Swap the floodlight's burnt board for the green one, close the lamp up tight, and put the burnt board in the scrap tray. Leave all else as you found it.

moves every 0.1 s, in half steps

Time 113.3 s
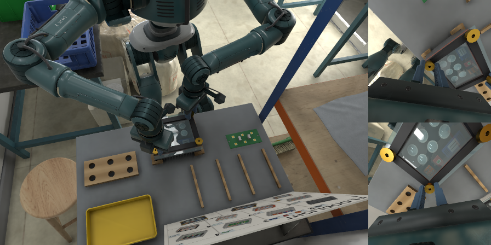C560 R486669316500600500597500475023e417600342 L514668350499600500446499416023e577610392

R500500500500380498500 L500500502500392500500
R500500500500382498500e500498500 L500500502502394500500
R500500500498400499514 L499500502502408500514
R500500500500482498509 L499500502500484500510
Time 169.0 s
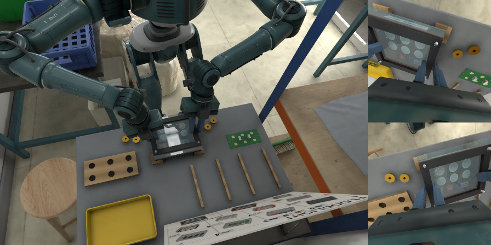C560 R483673329517598504595483524017e404601349 L518671336490594467596517522018e584606395

R500486500 L498486500
R500470500 L500468500
R501460498 L501460498
R509462487 L509462487
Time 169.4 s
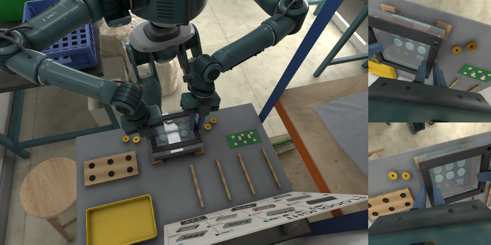C560 R483666328517599504596483524017e403599350 L518665335491594467596517522018e584603395

R521470474 L520470472
R536482454 L538482452
R548492437 L550492436
R555498429 L555498431
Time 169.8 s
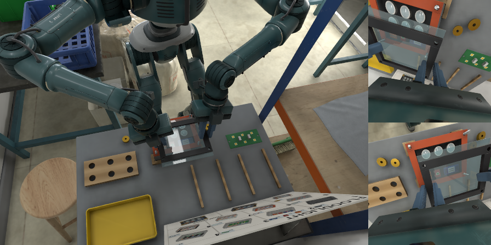C560 R492663317516599504596483524018e412598345 L526662324490594468596517522018e585602395

R556498427500500498500 L556500427
R556498427e574496474 L556500427
R557500429 L557502429
R550508434 L552508436
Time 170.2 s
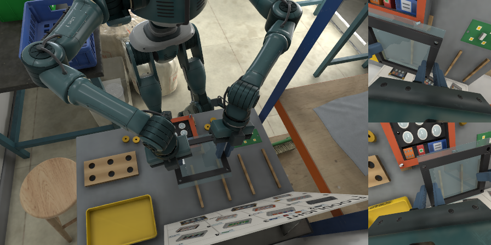C560 R504663301516599505596483524018e429598338 L538662308490594468596518522018e580604393

R540520445 L543520446
R526538463 L528540464500498500500
R514556480 L516558482
R506566490 L506566492
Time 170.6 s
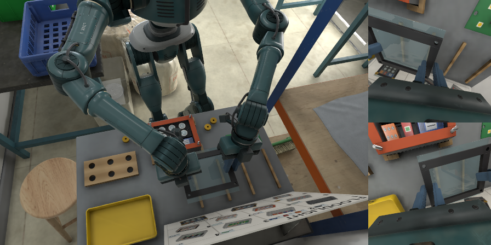C560 R509673294516599504596483524018e441603337 L544672301490594468596518522018e572610390

R501564496 L503562497
R500548498 L500548500
R498532499 L500530500
R498518500 L500516502
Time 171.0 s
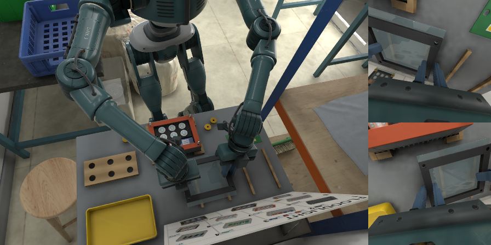C560 R510682294517599504595483524018e443609337 L544681301490594468596517522018e568616390

R500508498 L500508500
R500504498
L502506500500500502505
hold
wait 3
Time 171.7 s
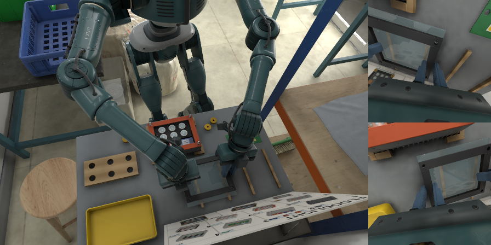C560 R510683294516599504595483524018e443609337 L544681301490594468596517522018e568616390

R500502498501502498490 L500504500500500500490
R500500498502502500515 L502500500500500500515
R500500498500500500510 L500500500500500502511
hold
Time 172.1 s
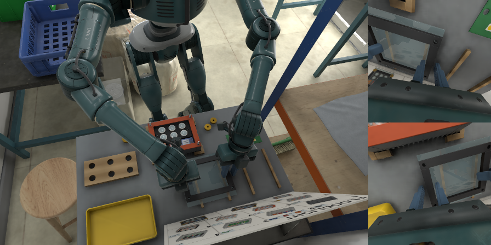C560 R510683294516599504596483524032e443609337 L544681301490594468596517522028e568616390

R500500502
L500498500
R500494500 L500492500
R500482502 L498482500
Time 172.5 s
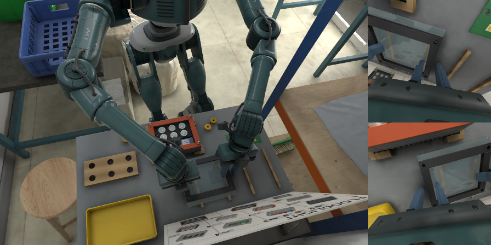C560 R510682294517599504596483524028e443609337 L544680301490594468596518522029e568616390

R498458507500500502500 L499460506500500498500
R495438514499500504540 L499438513
R493430529498500507540 L493426529501500496500
R489436546498500509540 L487428546502500493500
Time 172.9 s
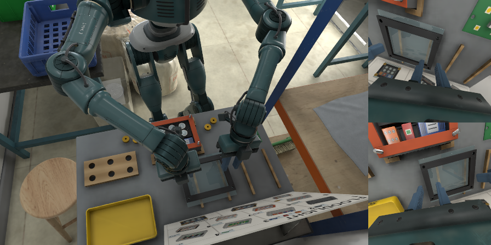C560 R509670297514599503596486524037e439602337 L543668304492594468596516522029e575608391

R483458568498500509540e461458507 L482444570502500493500
R480480587498500511540 L478466588502500493500
R477492600500500510540 L475476601502500493500
R477496600500500508537 L472480604502500493500e543462527
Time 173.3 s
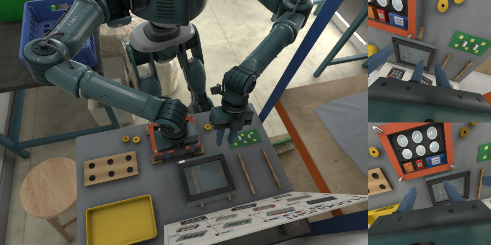C560 R505664315507600501597493524073e430595339 L539659322497595468597510522029e588600397

R476498598498500509500 L474484607503500495500
R479500592498500511500 L479486608503500495500
R484500570 L486490610504500493500
R491498541501500504500 L489492608504502493500
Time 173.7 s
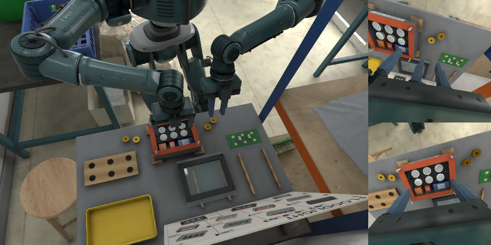C560 R500664334501600500597499524101e426593340 L534656346502595470597506523029e596593403

R496500519 L493492607502502493500
L495492600502500493500
L497496573
L497498546
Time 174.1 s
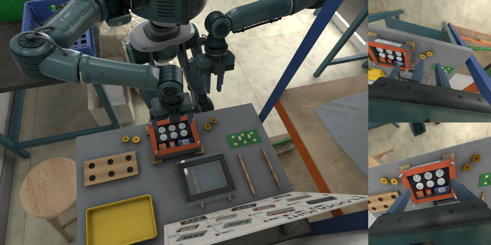C560 R500664337500600500597500524101e425593340 L533654367505595470598501522029e600589407

L497500521
R500500500 L499500506502500500500
hold
hold
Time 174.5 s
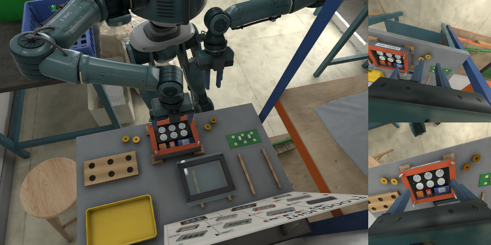C560 R500664337500600500597500524101e425593340 L533654369506596471598501522029e601589407

R500510500
R498522500
R498534500
R498544500
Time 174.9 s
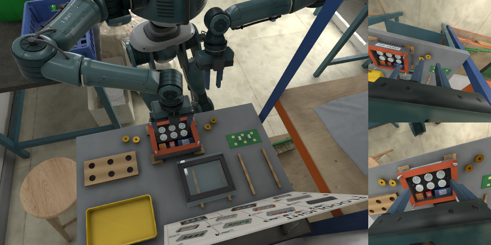C560 R499668337500600500597500524101e426595340 L533654369506596471598501522029e601589407

R500544500
R500534500
R500522500
R500512500
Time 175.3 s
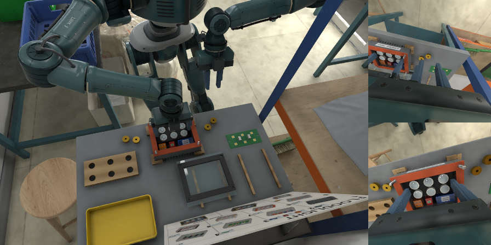C560 R499676337500600500597500524101e427598339 L533654369506596471598501522029e601589407

hold
hold
R500500500500500500496
hold
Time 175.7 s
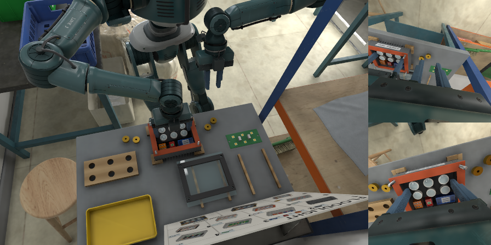C560 R499676337500600500597500524097e427599339 L533654369506596471598501522029e601589407

R500500500500500500496
hold
R500500500500500500496
hold
R500500500500500500496
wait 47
R500492500
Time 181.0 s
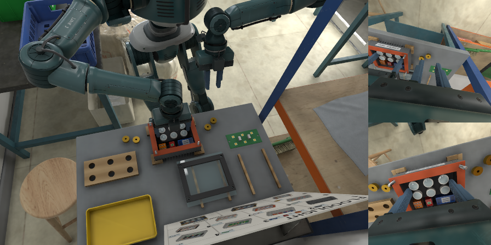C560 R499676337500600500597500524093e427599339 L533654369506596471598501522029e601589407

R500480500
R500464500
R498452499
R489442498
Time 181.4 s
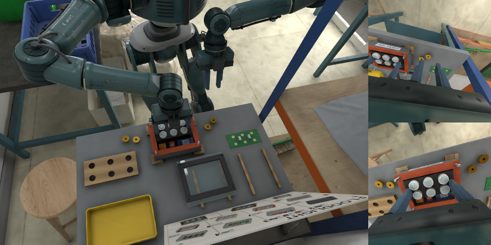C560 R499669337500600500597500524093e425596340 L533654369506596471598501522029e601589407

R474444496
R444456489e444478524
R416474483 Le496494499
R396488480 L498500500
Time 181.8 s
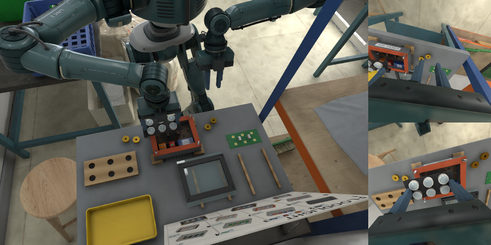C560 R488660335501600500597499524093e413592345 L533654369506596471598501522029e601589407

R386498478
R383502477
R381500477
R384500479
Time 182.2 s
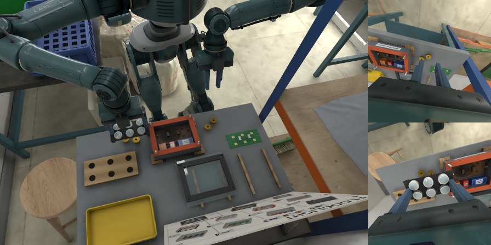C560 R462659330501600501597499524093e393597359 L533654369506596471598501522029e601588407

R388506478
R405526480
R422550484
R443574487
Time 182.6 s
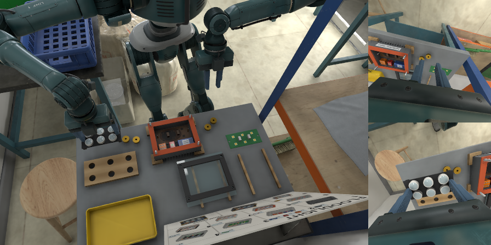C560 R441665326500600501597499524093e382602372 L533654369506596471598501522029e601588407

R465584490498500500500
R480570495
R491544498
R498524500
